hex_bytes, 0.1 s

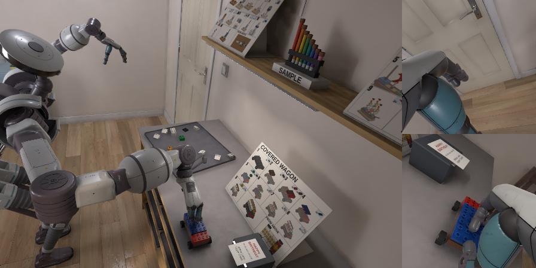R 54 806 654, 1 100 -3, 33 -3 -94, 9, tips 24 37 133, 26 78 135, 9 55 80. L -548 537 1705, 0 100 0, -78 0 -62, 119, tips 21 14 152, 30 -130 154, 6 -130 154. Camera 866, 6 53 84, 99 -11 0

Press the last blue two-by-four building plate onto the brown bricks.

800800800800800800E5B800800800800800800800800800800800800800800800000800800800800800800800800800
